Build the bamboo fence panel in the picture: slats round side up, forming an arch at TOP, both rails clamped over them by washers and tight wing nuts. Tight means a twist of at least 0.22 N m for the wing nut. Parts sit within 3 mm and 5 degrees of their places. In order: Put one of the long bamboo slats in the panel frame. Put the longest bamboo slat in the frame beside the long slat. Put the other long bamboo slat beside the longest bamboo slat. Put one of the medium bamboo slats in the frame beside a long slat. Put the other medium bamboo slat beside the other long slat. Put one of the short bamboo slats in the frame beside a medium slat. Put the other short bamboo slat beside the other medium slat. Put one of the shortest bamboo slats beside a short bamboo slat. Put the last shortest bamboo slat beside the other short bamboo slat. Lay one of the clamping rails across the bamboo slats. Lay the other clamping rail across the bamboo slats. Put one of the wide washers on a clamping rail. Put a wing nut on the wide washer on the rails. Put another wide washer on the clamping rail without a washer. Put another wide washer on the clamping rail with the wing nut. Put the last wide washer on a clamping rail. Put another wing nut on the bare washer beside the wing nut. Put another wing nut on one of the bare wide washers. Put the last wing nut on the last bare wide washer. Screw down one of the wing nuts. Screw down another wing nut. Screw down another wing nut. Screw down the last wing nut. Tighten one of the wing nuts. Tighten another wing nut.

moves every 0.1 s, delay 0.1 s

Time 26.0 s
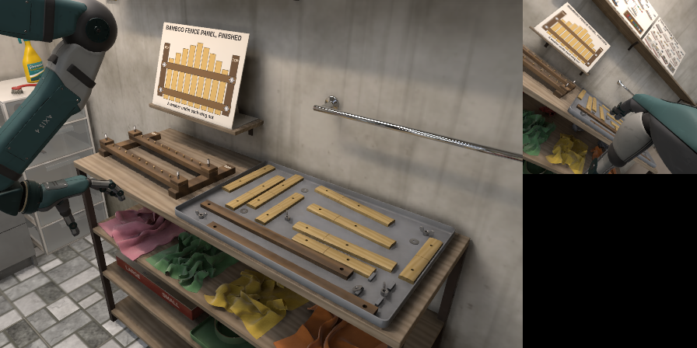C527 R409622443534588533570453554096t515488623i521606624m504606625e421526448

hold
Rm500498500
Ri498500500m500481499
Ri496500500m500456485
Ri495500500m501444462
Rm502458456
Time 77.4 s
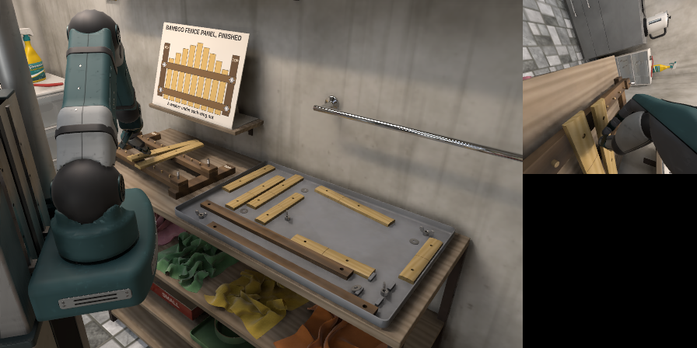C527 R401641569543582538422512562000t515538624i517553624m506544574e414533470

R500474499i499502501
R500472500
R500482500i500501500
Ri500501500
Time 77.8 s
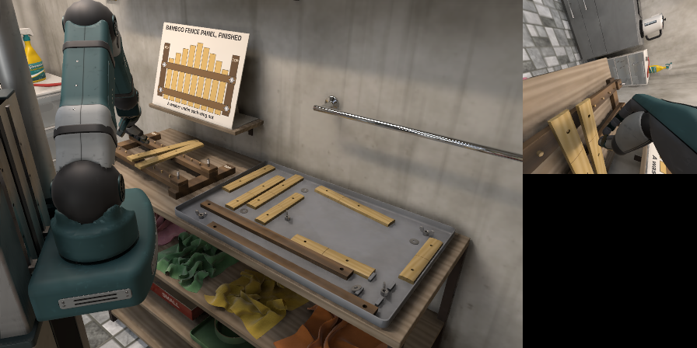C527 R400631569543582538422512562000t515538624i516555625m506544574e415528466

hold
hold
R496506504
R492513508
R493515507500499500500
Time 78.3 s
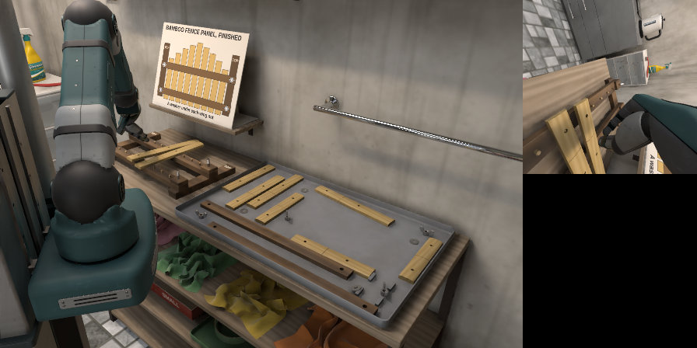C527 R400631570543582538422512562000t515538624i516556625m506544574e415528466

R497511503
R499508499
R500508499
R500508500
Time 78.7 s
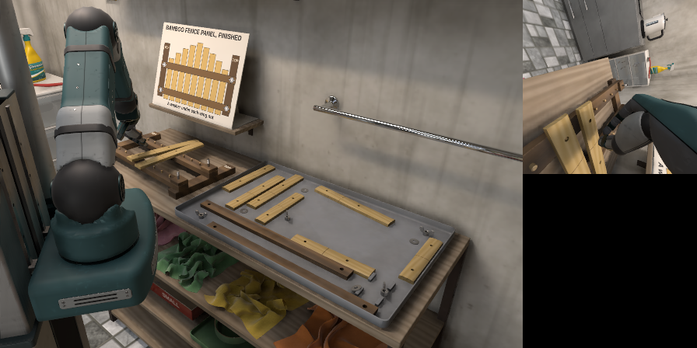C527 R398636571542582539422512561000t515538624i516556625m506544574e413532469

R500509500
R500509499
R500509499
R500508500
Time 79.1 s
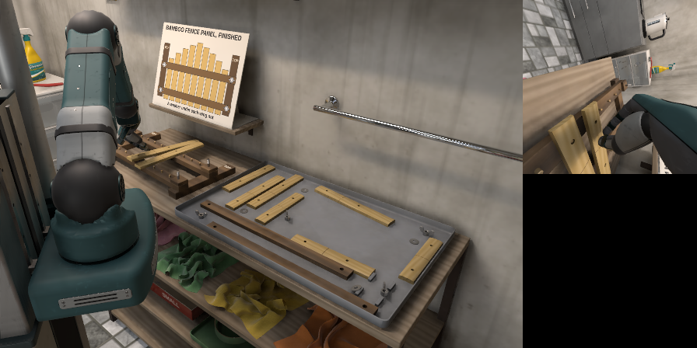C527 R398640571542582539422512561000t515538624i516556625m506544574e413533471

R500506500
R500504500
hold
R501501499
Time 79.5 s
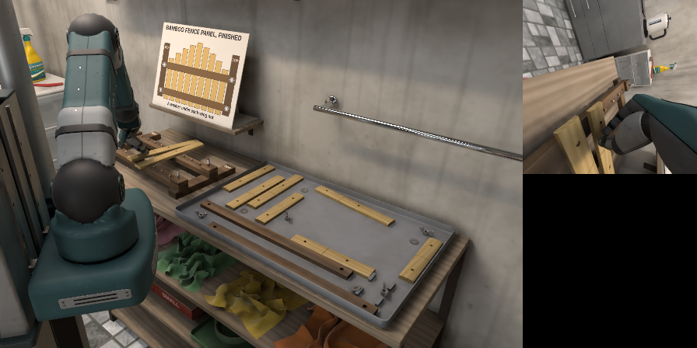C527 R398642571542582539422512561000t515538624i516556625m506544574e413535472

R502501498
R502501497
R503502497
R503502497500501500500
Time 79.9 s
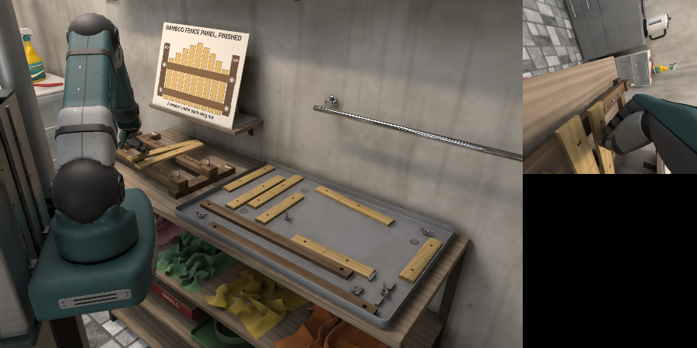C527 R398642571542582539422511561000t515538624i516556625m506544574e413534471

R503502497
R503502497i500499500
R503502497
R503503497i500498500
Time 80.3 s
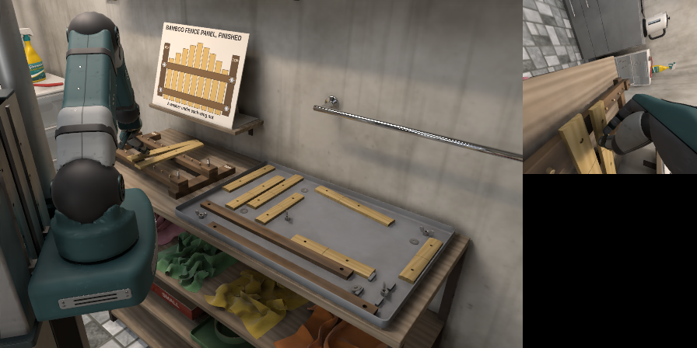C527 R399642570542582539422511562000t515538624i516557626m506544574e413534471

R504503497
R504503497i500497500
hold
R501500499i500500499
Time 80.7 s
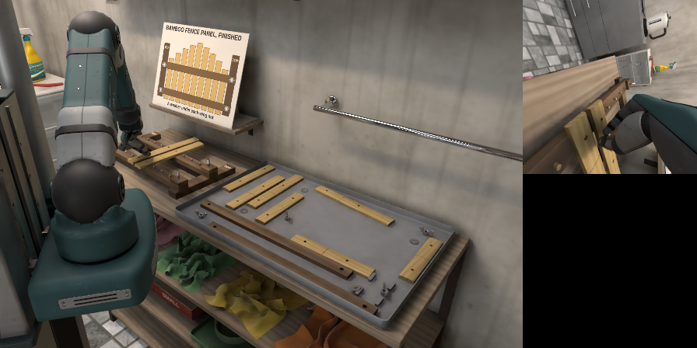C527 R400643569543582539422511562000t515538624i516556626m506544574e414534471

R501499499
R501496500i500501500
R500491500
R500484500
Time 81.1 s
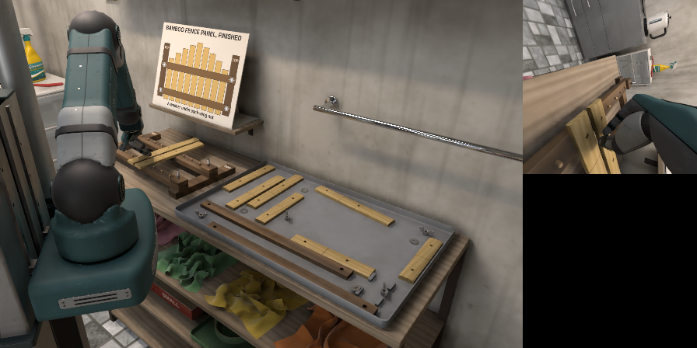C527 R401643569543582538422512562000t515538624i516555625m506544574e414533471

R500479500
R500474500
R500473500
R500482499
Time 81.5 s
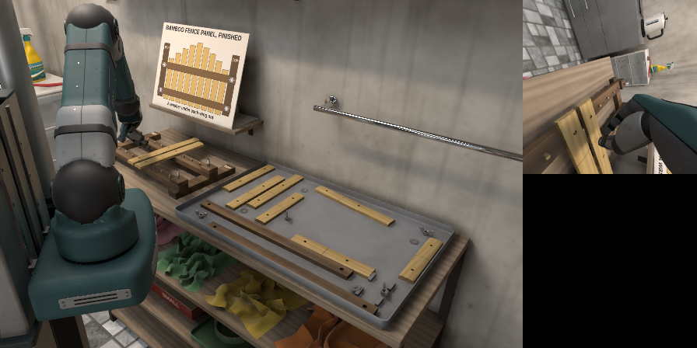C527 R401636569543582539422511562000t515538624i516556626m506544574e415529467

hold
hold
hold
R515499495499505502500t500495500i499505500
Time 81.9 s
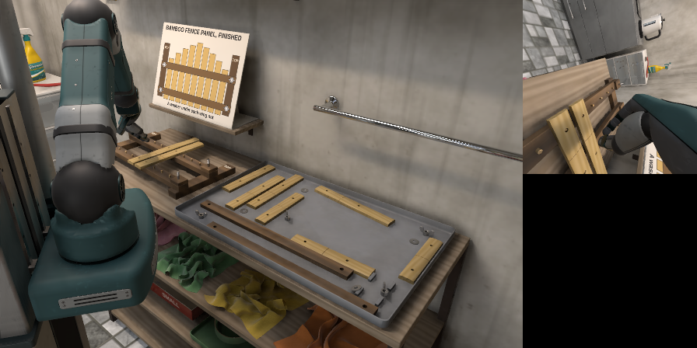C527 R401630569543582538422512562000t515538624i516556626m506544574e415527465

R532499489499509504500t501483500i499517500
R548500483498514505500t500483500i499517500
R557500479498517506500t500487500
R563500478498519506500
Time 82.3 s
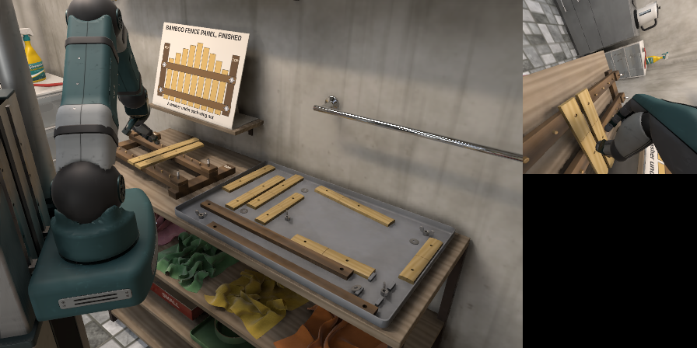C527 R412630565543584532429509570015t515526625i515568626m506544574e419524463

R565500477498519506500
R565501478499520506500
R566501478499520506500
R566501478499521506500
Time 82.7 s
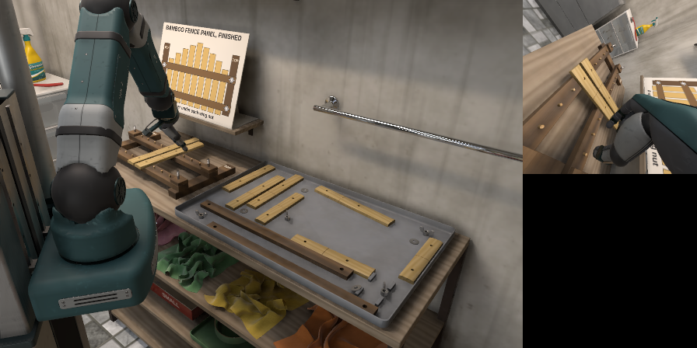C527 R434630556542588520447506585023t515520625i515573626m506544574e429520458

R566502477499521506500
R567502477500521506500
R567502477500521506500
R567502477500521506500
